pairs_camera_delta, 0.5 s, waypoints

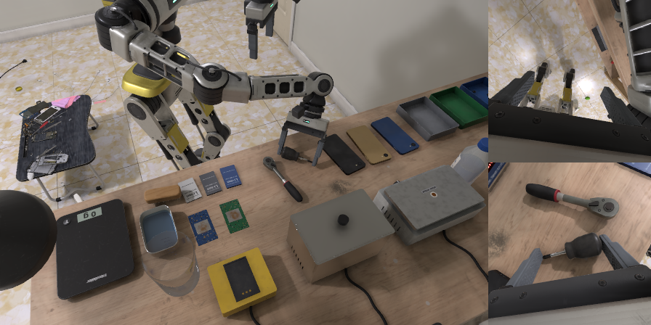R 154 -19 919, -23 92 31, -90 -32 29, 94. L 49 -333 882, 3 62 78, -39 73 -56, 110. Camera 732, -3 -62 -78

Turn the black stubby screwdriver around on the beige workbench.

R: position x=+0 y=+2 z=+2 rotation rx=+0.1 ry=-0.1 rz=-0.1 grip=+16 | L: position x=+0 y=+0 z=+0
